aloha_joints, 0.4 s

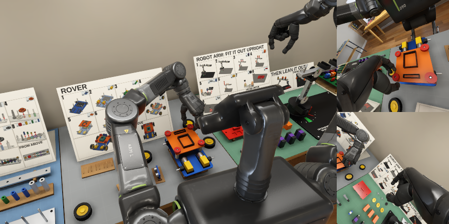R joints 140 56 -75 76 103 -105 4, 461 -350 409, 0 0 -100, 91 42 0, 17, tips 15 24 124, 15 69 126, 6 44 74, -10 40 66, -21 40 59. L joints 111 4 -97 58 140 -93 -92, 483 -49 108, 0 1 -100, 84 55 0, 35, tips 15 -21 125, 24 -72 125, 6 -72 125, -10 -40 66, -21 -39 60. Torso joints 180. Base. Camera -156 249 758, 73 -23 -64, -30 -95 0
[1.945, 0.069, -1.699, 1.008, 2.446, -1.628, -1.610, 0.37, 0.015, -0.021, 0.125, 0.024, -0.072, 0.125, 0.006, -0.072, 0.125, -0.010, -0.040, 0.066, -0.021, -0.039, 0.060, 2.450, 0.981, -1.306, 1.329, 1.795, -1.833, 0.075, 0.18, 0.015, 0.024, 0.124, 0.015, 0.069, 0.126, 0.006, 0.044, 0.074, -0.010, 0.040, 0.066, -0.021, 0.040, 0.059, 0.180, 0.000, 0.000, 0.000]

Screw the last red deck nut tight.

[2.031, 0.337, -1.768, 1.479, 2.287, -1.007, -0.772, 0.37, 0.015, -0.021, 0.125, 0.024, -0.072, 0.125, 0.006, -0.072, 0.125, -0.010, -0.040, 0.066, -0.021, -0.039, 0.060, 2.442, 0.988, -1.308, 1.336, 1.796, -1.827, 0.074, 0.19, 0.016, 0.024, 0.125, 0.015, 0.068, 0.125, 0.006, 0.044, 0.074, -0.010, 0.040, 0.066, -0.021, 0.039, 0.060, 0.182, 0.000, 0.000, 0.000]
